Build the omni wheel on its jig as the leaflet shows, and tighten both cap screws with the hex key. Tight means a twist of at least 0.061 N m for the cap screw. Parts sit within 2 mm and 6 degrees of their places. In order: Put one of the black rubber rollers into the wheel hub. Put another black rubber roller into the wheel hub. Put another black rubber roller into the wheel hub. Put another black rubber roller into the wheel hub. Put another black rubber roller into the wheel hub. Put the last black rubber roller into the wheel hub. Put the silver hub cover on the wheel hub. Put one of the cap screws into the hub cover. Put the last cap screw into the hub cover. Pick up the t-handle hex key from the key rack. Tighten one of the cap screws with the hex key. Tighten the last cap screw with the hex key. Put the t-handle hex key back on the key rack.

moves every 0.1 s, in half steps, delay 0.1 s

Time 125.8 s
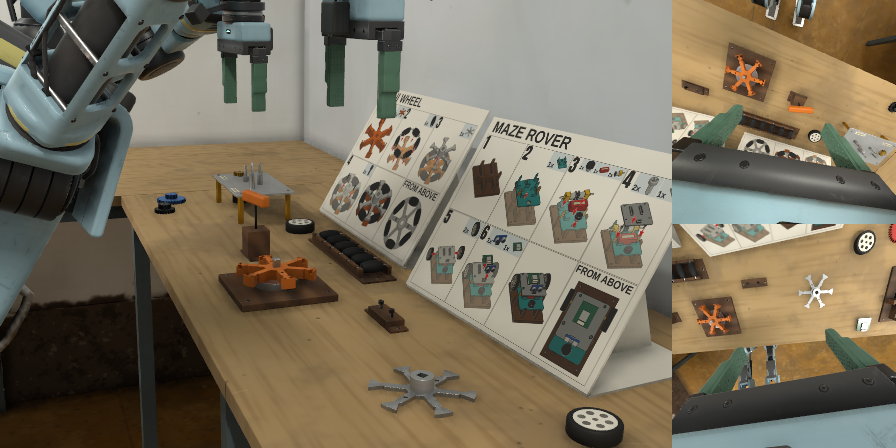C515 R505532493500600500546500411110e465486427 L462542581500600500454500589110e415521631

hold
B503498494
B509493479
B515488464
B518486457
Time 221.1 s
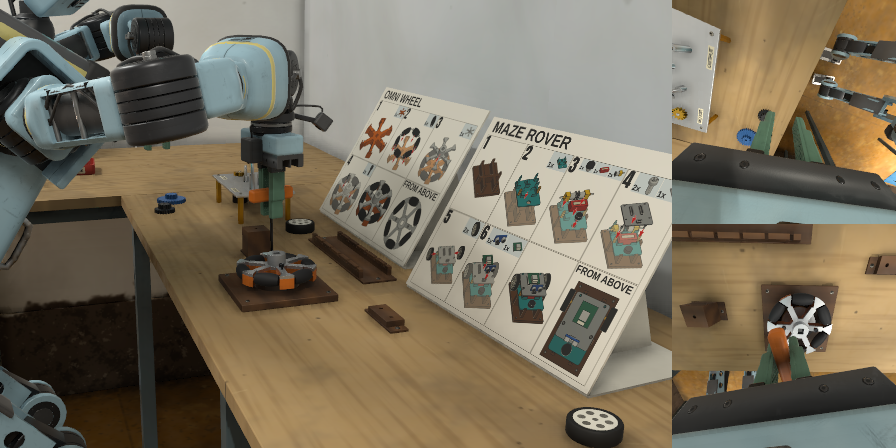C515 R474581560500600500538500407015e447529488 L411572655500600500413500451026e370520721

R500504500500616500500
R500506500500616500500e500506498
R498506500500614500500
R498506500500614500500
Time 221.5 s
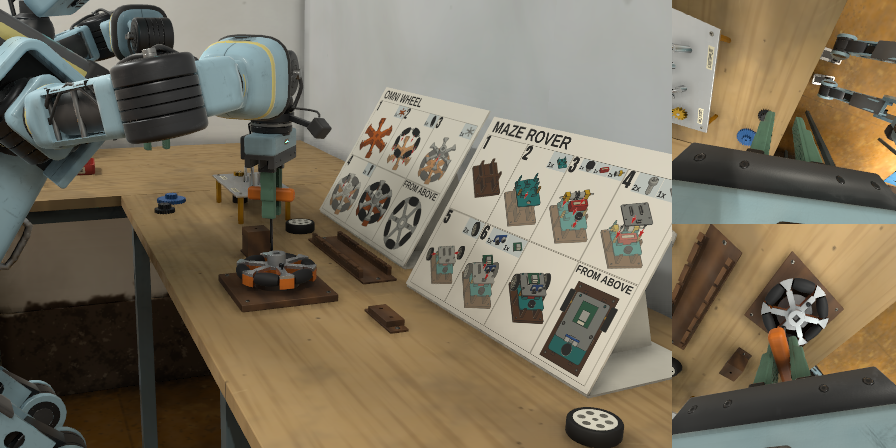C515 R474582560500600500446500416015e447529488 L411572655500600500413500451026e370520721

R498506500500616500500
R500506500502616500500
R500506500502608500500
R500506500500568500500
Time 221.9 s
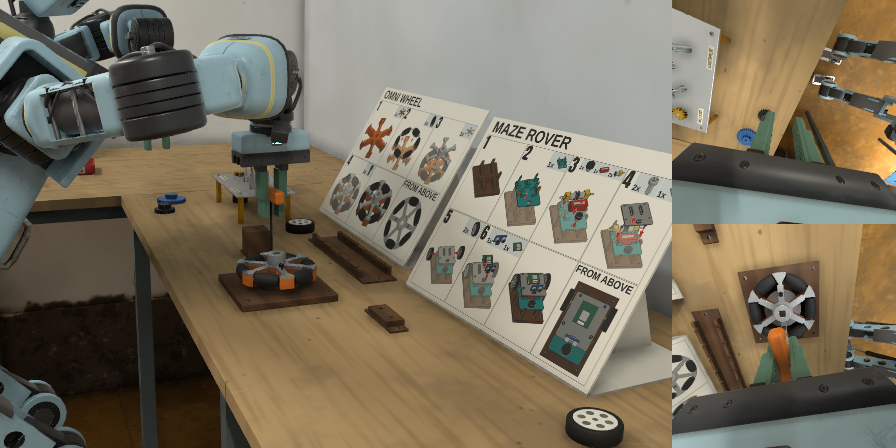C515 R474582560500600500404500473015e447528488 L411572655501600500413500451026e370520721

R500506500500526500500
hold
hold
R500494500500478500500
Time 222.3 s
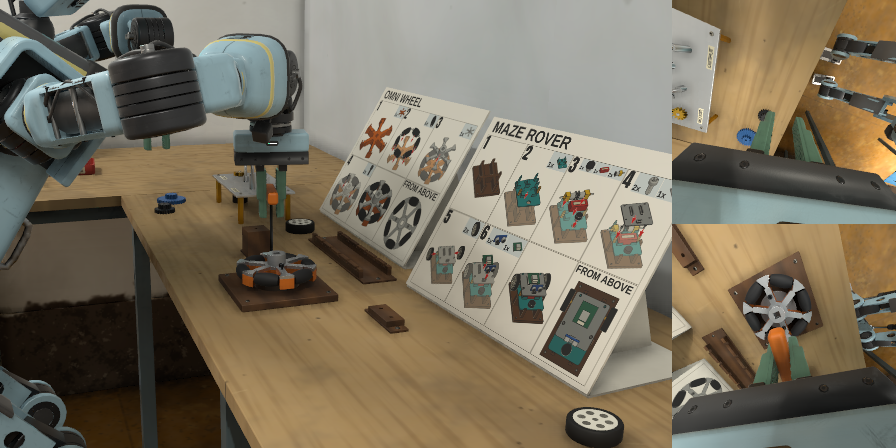C515 R474582560500600500401500484015e447527488 L411572655501600500413500451026e370520721

R498486500500452500500e500504500
R498486500500422500500e500506500
R500494500500398500500e502504502
R502498500500388500500e502502500
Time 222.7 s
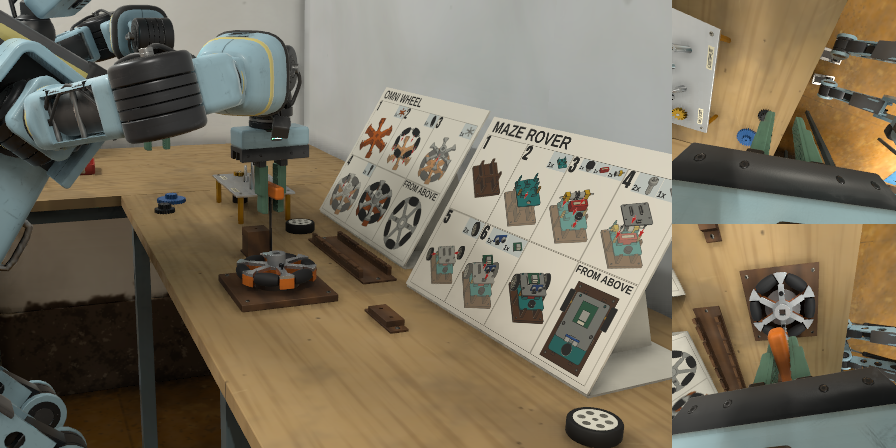C515 R474579560500600500423500436015e447528488 L411572655500600500413500451026e370520721

R502500500500386500500e502502500
R500500500498386500500e502502500
R500500500498384500500
R500500500500384502500
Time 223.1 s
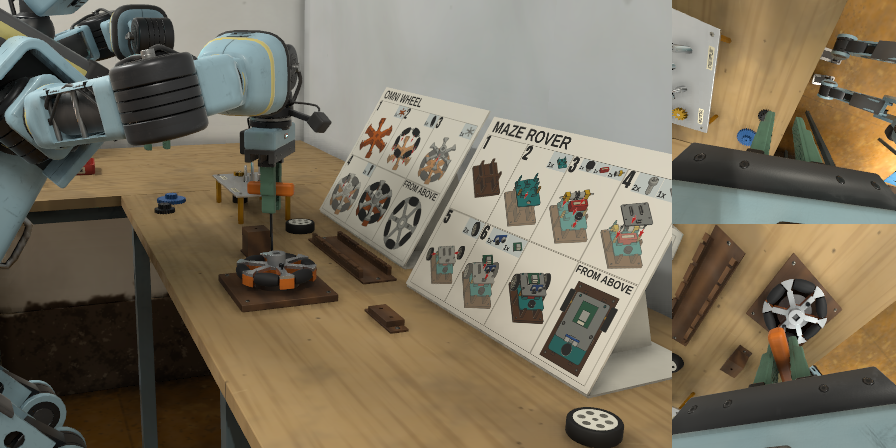C515 R474579560501600500498500400015e447529488 L411572655500600500413500451026e370520721

R500500500500384502500
R500500500500384500500
R500500500500386500500
R500500500500384500500e500508498
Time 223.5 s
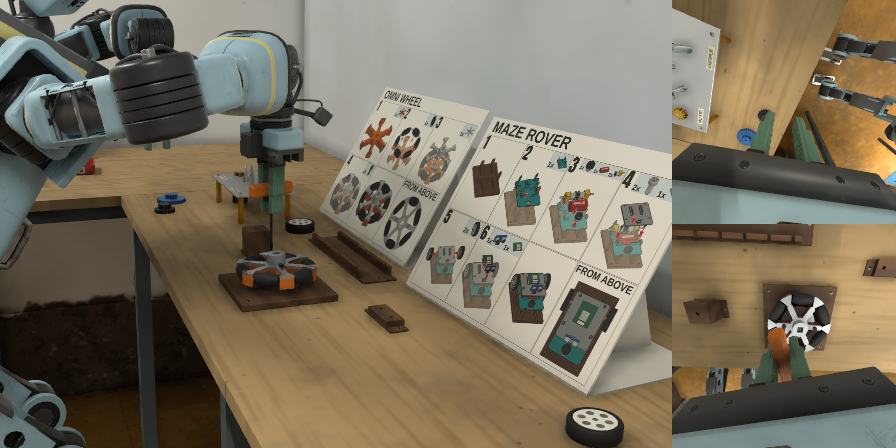C515 R474579560500600500574500433015e447528488 L411572655500600500413500451026e370520721

R500500500500384500500
R500500500500384500500
R500500500500384500500
R500500500500386500500
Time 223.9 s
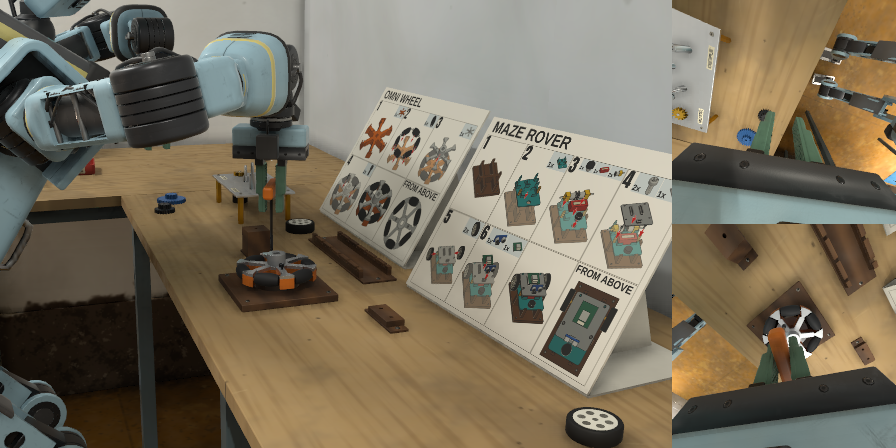C515 R474580560500600500599500513015e447529488 L411572655500600500413500451026e370520721

R502500500500384500500
R502500500500384500500e502506500
R500500500500386500500e502508500
R498502500500386500500e500506498
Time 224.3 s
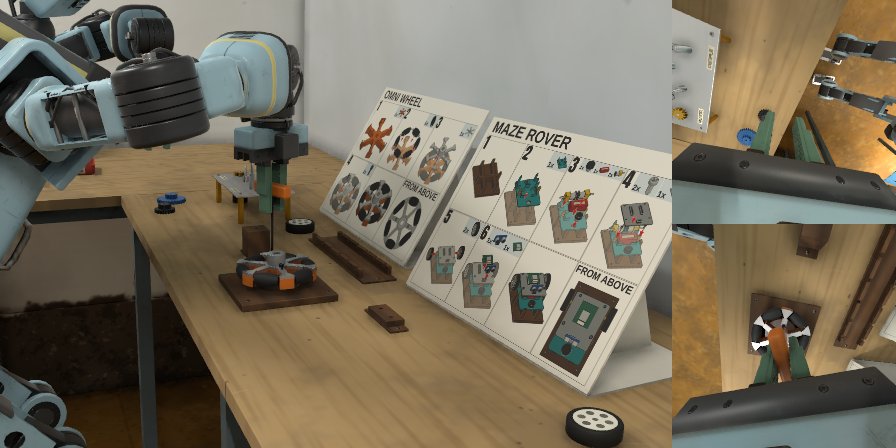C515 R474580560500600500555500583015e448530488 L411572655500600500413500451026e370520721

R500502500500394500500
R500510500500448500500
R500518500500514500500
R500514500500568500500
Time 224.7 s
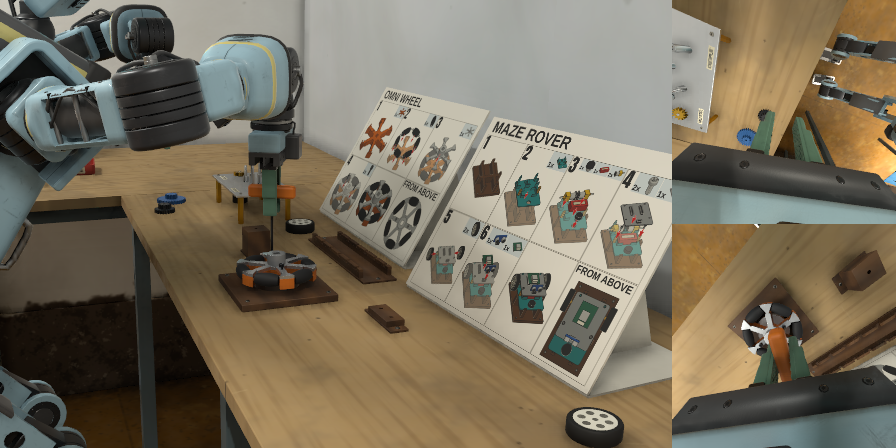C515 R474581560500600500520500598015e448530488 L411572655500600500413500451026e370520721

R500508500500600498500
R500506500500614500500
R502506500500616500500e500504498
R502506500500618500500
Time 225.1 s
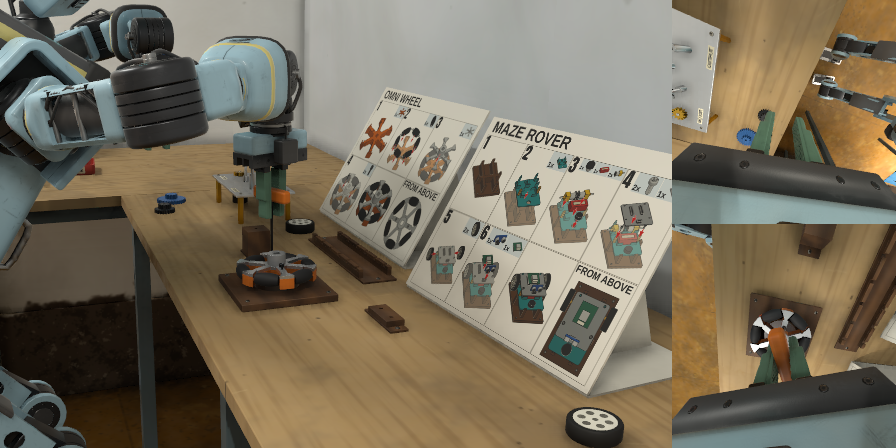C515 R474582560500600500589500545015e448530488 L411572655500600500413500451026e370520721

R500506500500618500500
R500506500502618500500
R500506500502618500500
R500506500500618500500
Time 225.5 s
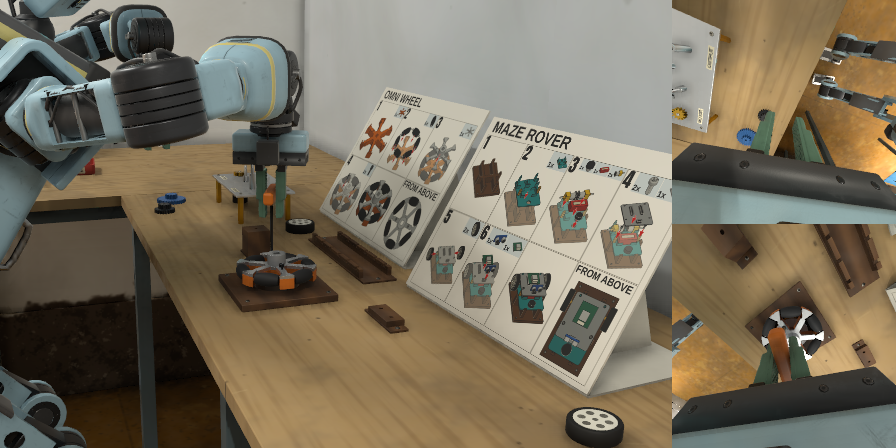C515 R474582560500600500596500471015e447529488 L411572655500600500413500451026e370520721

R500506500500618500500e500504500
R498506500500618500500e500508498
R498506500502618500500
R498506498502618500500
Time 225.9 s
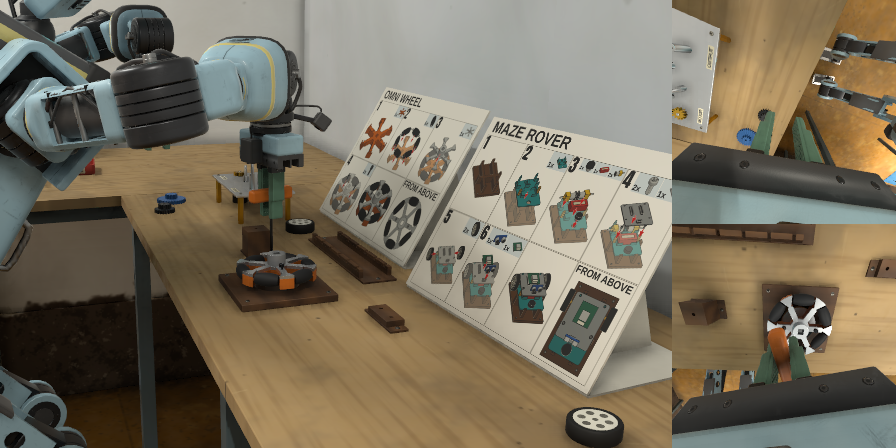C515 R474582560501600500540500409015e447530488 L411572655501600500413500451026e370520721

R500506498500618500500
R500506500500618502500
R500506500500618502500
R500506500500618500500e500504498
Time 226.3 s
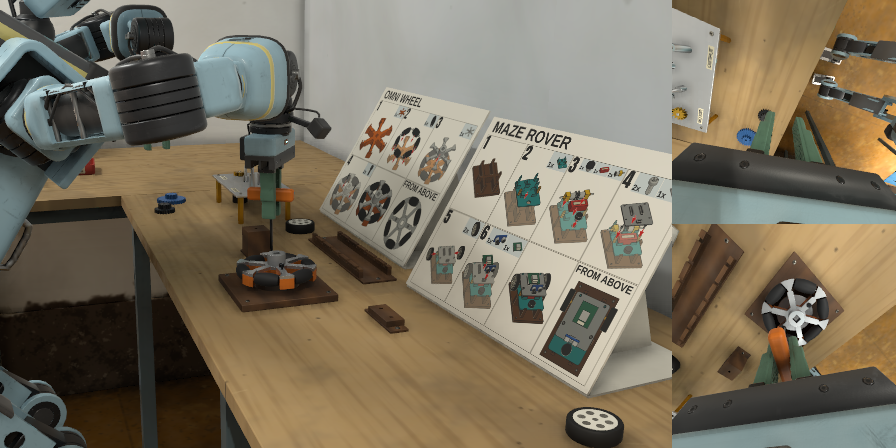C515 R474582560500600500447500415015e447528488 L411572655500600500413500451026e370520721

R500506500500618500500
R500506500500618500500
R500506500500610500500
R500506500500570500500
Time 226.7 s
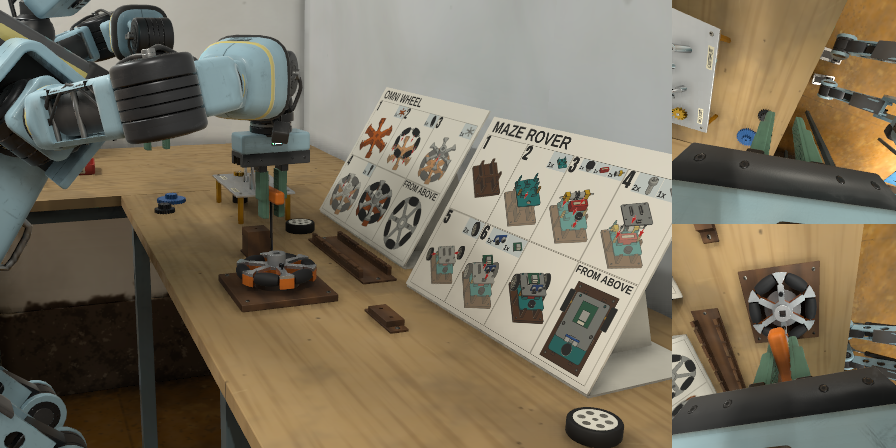C515 R474582560500600499404500472015e447528488 L411572655500600500413500451026e370520721

hold
hold
hold
R498496500502504500500
R498486500502498500500
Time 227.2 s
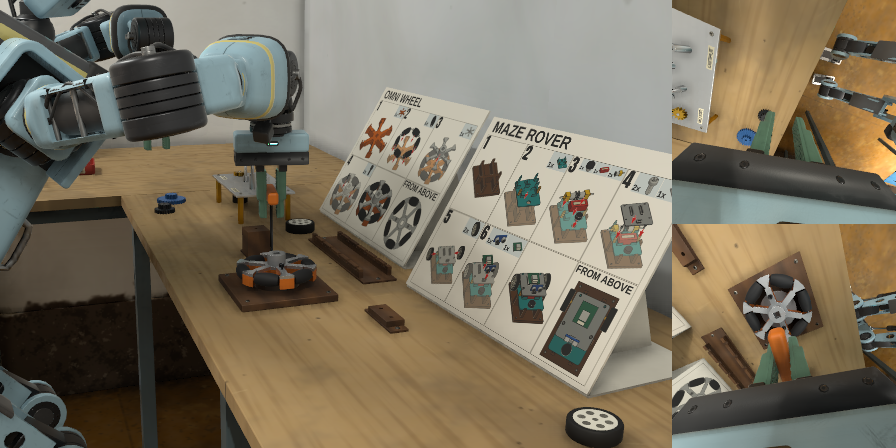C515 R474582560500600499401500484015e447528488 L411572655500600500413500451026e370520721

R500486500500458500500
R500494500498414500500
R500498500500394500500e502506500
R500500500500390500500e502510498
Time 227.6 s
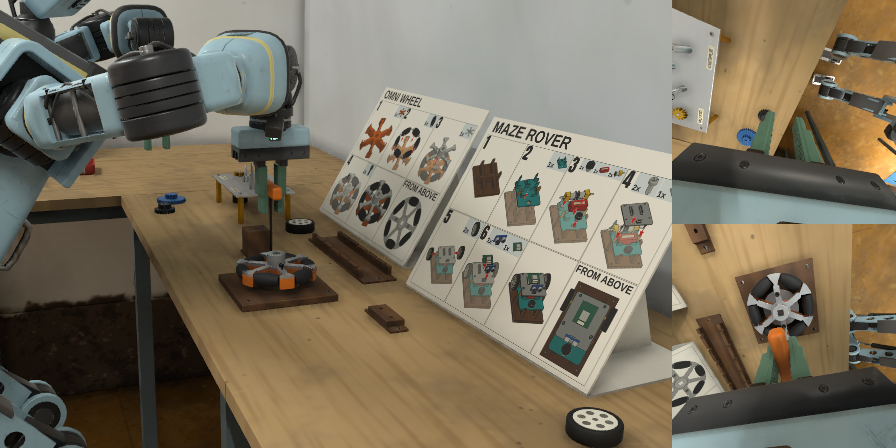C515 R474580560500600500422500437015e447528488 L411572655500600500413500451026e370520721

R500500498500390500500e502506502
R500500500500390500500e500502500
R500500500500392500500e500502500
R502500500498390500500e502502500
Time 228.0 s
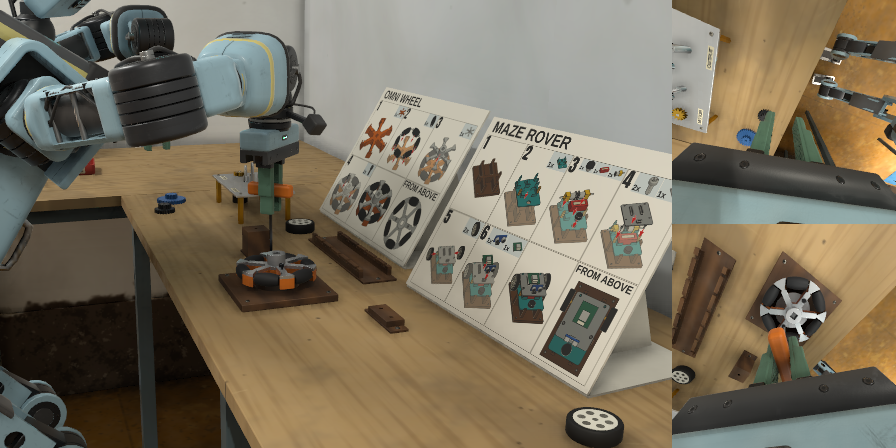C515 R474580560500600500492500400015e447529488 L411572655500600500413500451026e370520721

R500500500498390500500
R500500500500390500500
R500500500500390502500
R500500500500390502500
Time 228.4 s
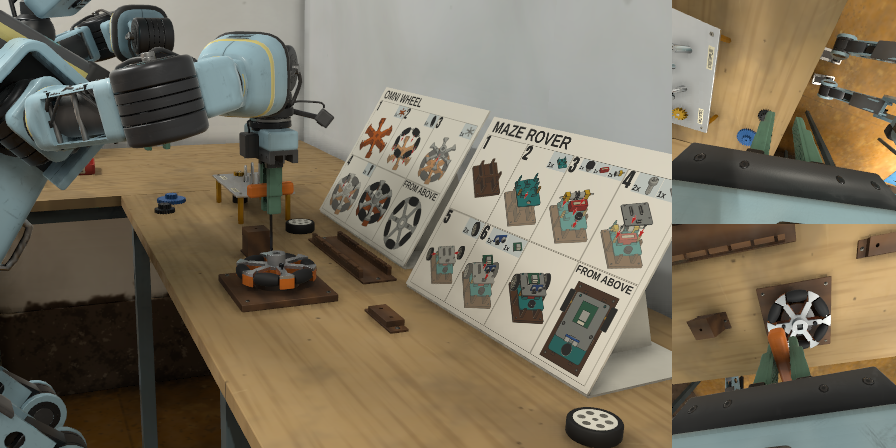C515 R474580560500600500560500420015e447529488 L411572655500600500413500451026e370520721

R500500500500390500500
R502500500500390498500
R500500500500390500500e502506500
R500498500500390500500e502508500
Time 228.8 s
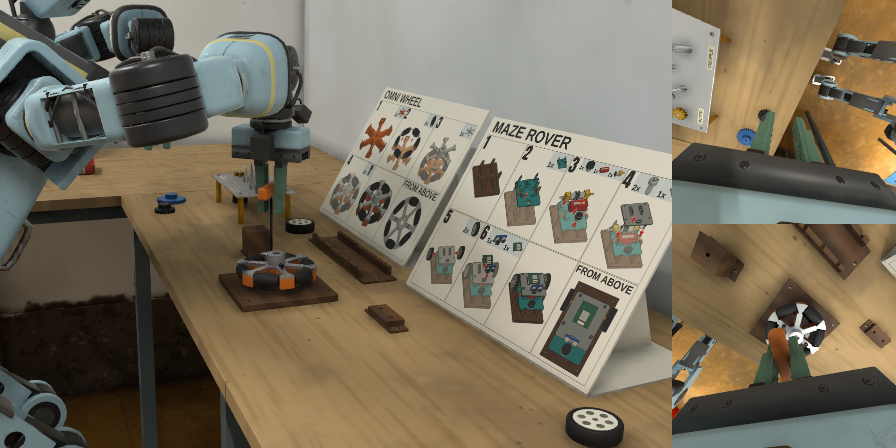C515 R474580560500600500600500499015e447530488 L411572655500600500413500451026e370520721

R500500500500392500500e502504502
R500500500500390500500e502502502
R500500502500390500500
R500500500500390500500
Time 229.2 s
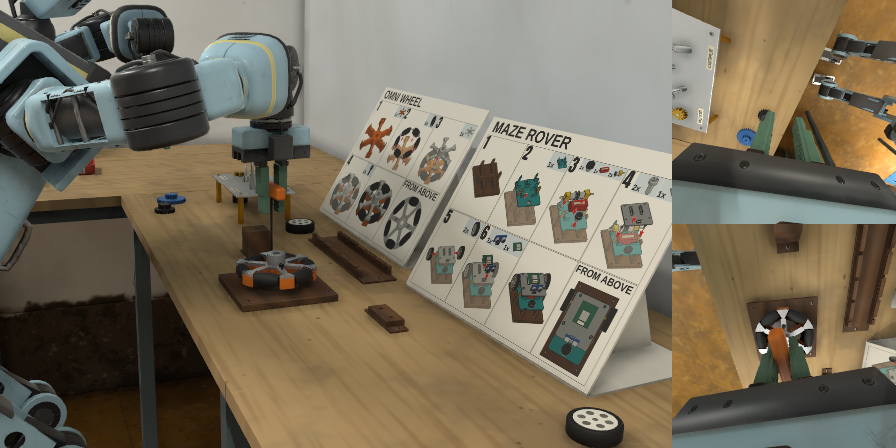C515 R474580560500600500576500565015e448530488 L411572655500600500413500451026e370520721

R500500500500390500500
R500502500500400500500
R500512500500454500500
R500518500500514500500
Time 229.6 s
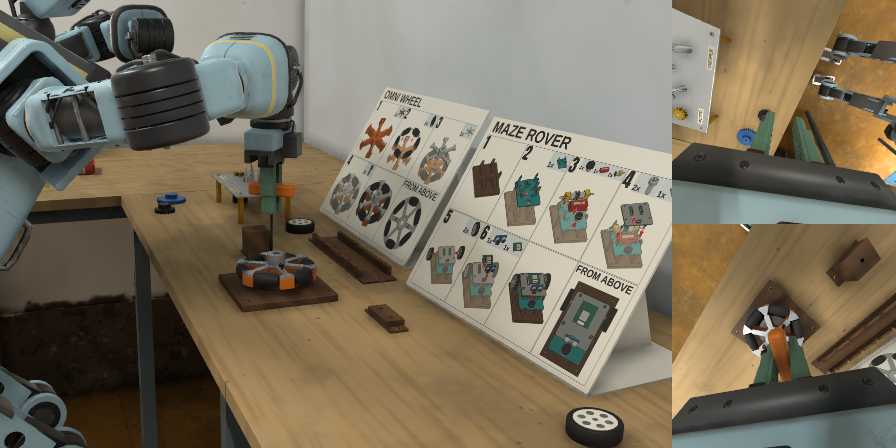C515 R474580560500600500513500599015e448530488 L411572655500600500413500451026e370520721

R500514500500566500500
R502510500500600500500e500508498
R502506500500616500500
R502506500500618500500
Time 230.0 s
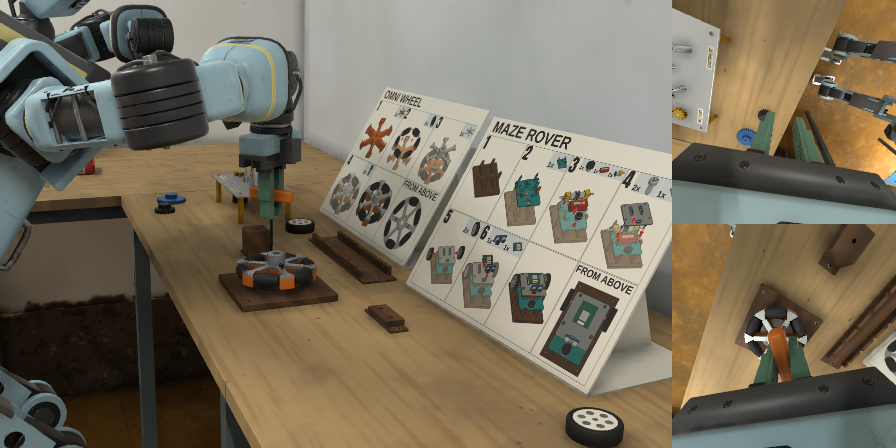C515 R474582560500600500562500578015e448531488 L411572655500600500413500451026e370521721

R500506500500618498500
R500506500500616498500
R500506500500616500500
R500506500502618500500e500504498
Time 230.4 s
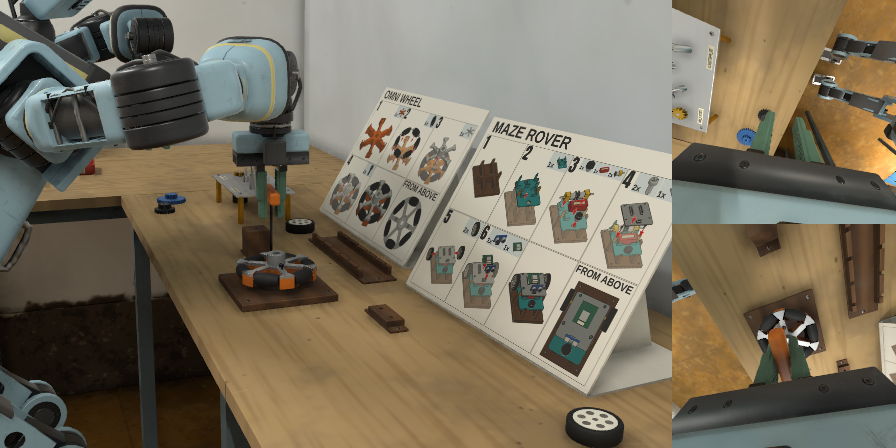C515 R474582560500600500600500504015e448530488 L411572655501600500413500451026e370521721

R500506500502618500500e500508498
R500506500502618500500e498504498
R500506498500618500500e498502498 L500502502500500502500
R500506498500618500500e498502498
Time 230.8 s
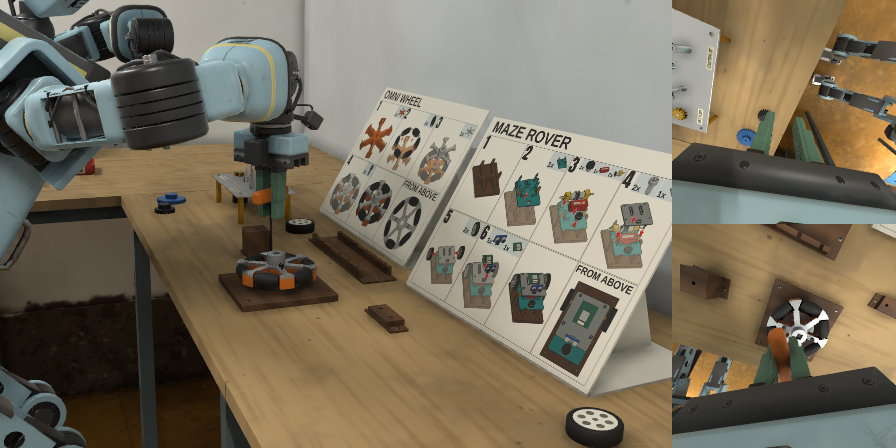C515 R474582560500600500568500426015e447530488 L411572655500600500413500451026e370520721

R500506498500618500500
R500506498500618500500
R502506498500618500500
R502506500500618500500
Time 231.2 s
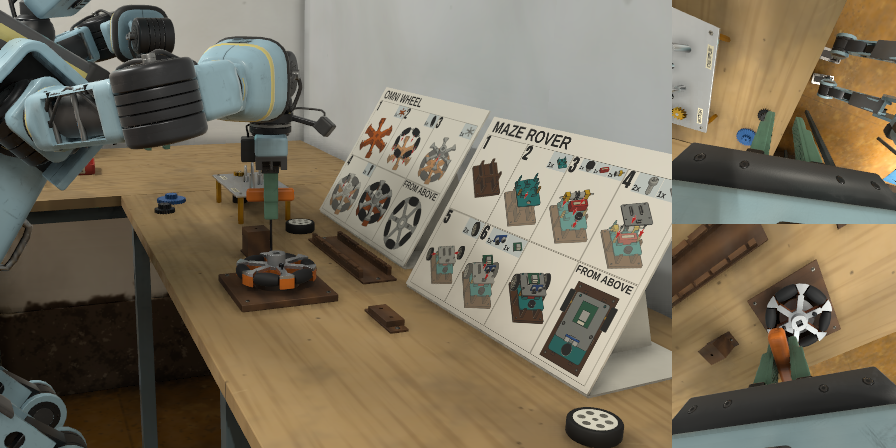C515 R474582560500600500488500401015e447529488 L411572655500600500413500451026e370521721

R500508500500618500500
R500508500500618500500e500504500
R500508500500618500500e500506498
R500508500500610500500e500504498
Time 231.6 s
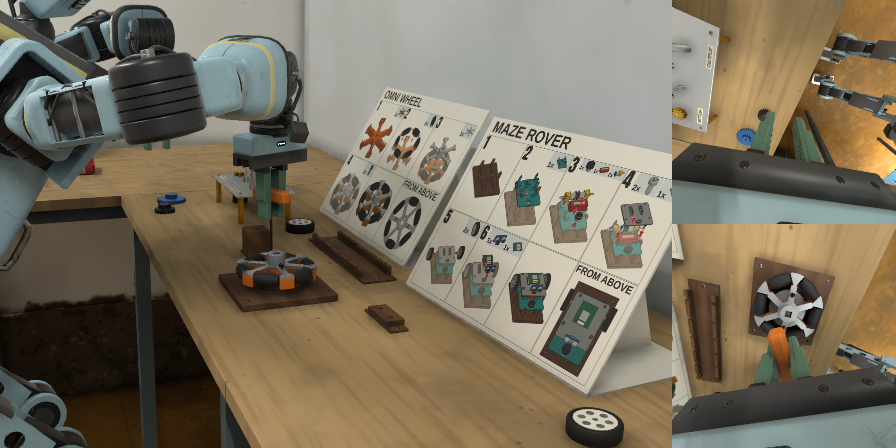C515 R474582560500600500416500445015e447529488 L411572655500600500413500451026e370521721

R500508500500570500500
R500508500500526500500
hold
hold
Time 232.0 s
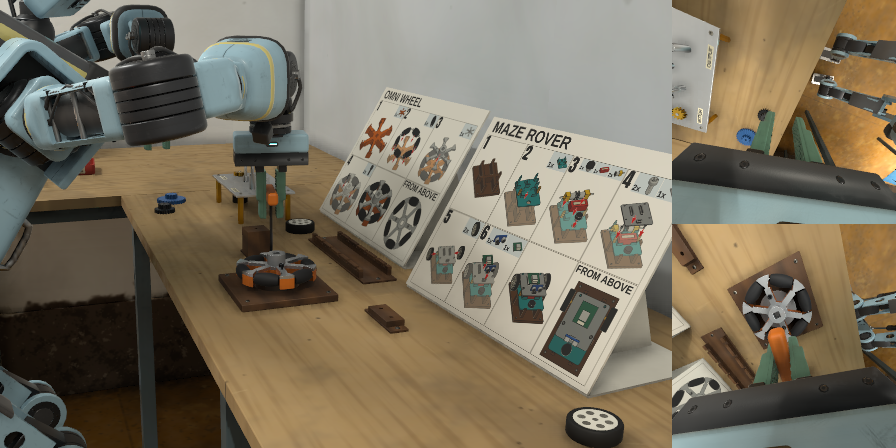C515 R474582560500600500401500484015e447529488 L411572655500600500413500451026e370521721

R500496500500502500500
R500488500500496500500
R500486500500458500500
R500492500500416500500
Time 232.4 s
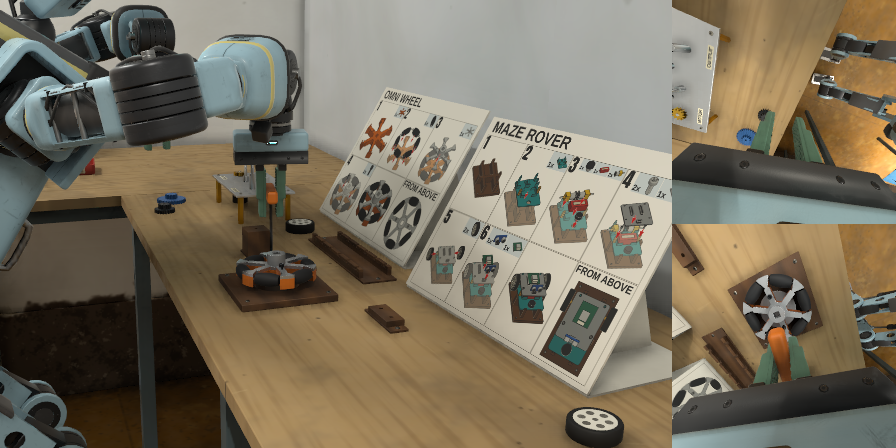C515 R474580560500600500402500479015e447528488 L411572655500600500413500451026e370521721

R500498500500394500500
R500500498500390500500
R500500498500390500500e502506502
R500500500498390500500e504506501
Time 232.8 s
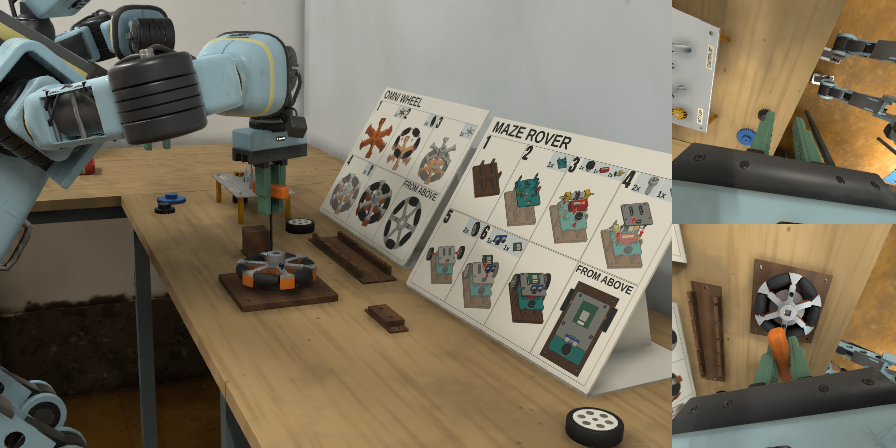C515 R474580560500600500444500417015e447529488 L411572655500600500413500451026e370521721

R500500500498390500500e504504503
R500500500500390502500
R500500500500390502500
R502500500500390500500
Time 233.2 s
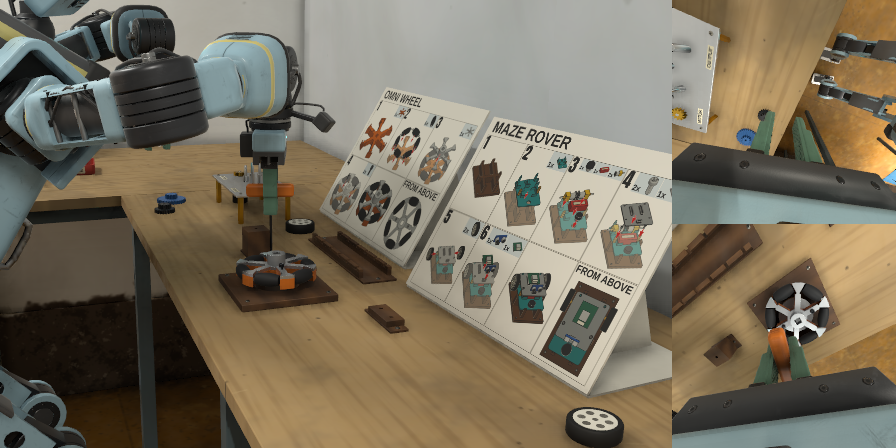C515 R474580560500600500523500403015e447529488 L411572655500600500413500451026e370520721

R502500500500390500500
R500500500500390500500
R500500500500390500500e502506500
R500500500500390500500e502508500
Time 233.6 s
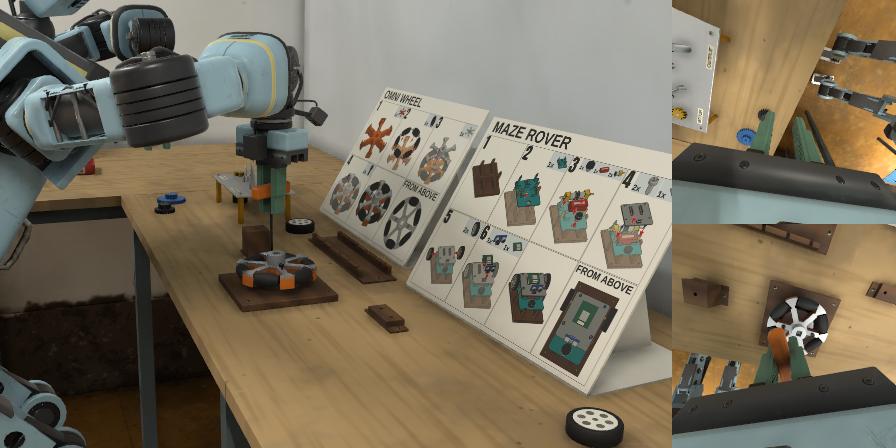C515 R474580560500600500587500450015e447530488 L411572655500600500413500451026e370520721

R500500500500392500500e500504500
R500500500500392500500e500502500
R500500500500390500500e500502500
R500500500500388500500e502502502
